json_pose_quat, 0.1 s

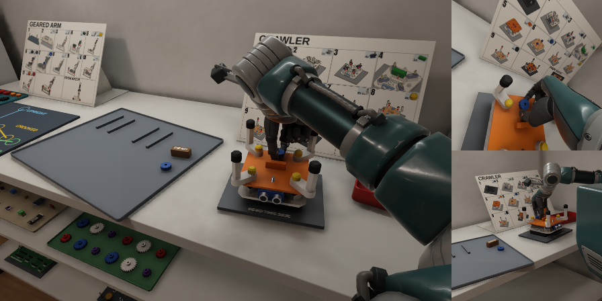R 592 16 79, 0 0 -100, 100 6 0, 10, tips 14 29 124, 15 64 125, 7 44 67, -9 40 59, -21 40 54. Camera 171 -230 377, 62 59 -53, 68 -73 -1
{"arm": {"position": [0.592, 0.016, 0.079], "rotation": [0.001, -0.686, -0.728, -0.003], "gripper": 0.010, "thumb": [0.014, 0.029, 0.124], "index": [0.015, 0.064, 0.125], "middle": [0.007, 0.044, 0.067], "ring": [-0.009, 0.040, 0.059], "little": [-0.021, 0.040, 0.054]}}

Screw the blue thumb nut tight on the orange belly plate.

{"arm": {"position": [0.592, 0.017, 0.080], "rotation": [-0.001, -0.811, -0.585, -0.001], "gripper": 0.000, "thumb": [0.017, 0.044, 0.120], "index": [0.017, 0.049, 0.121], "middle": [0.007, 0.044, 0.065], "ring": [-0.010, 0.041, 0.057], "little": [-0.021, 0.040, 0.052]}}
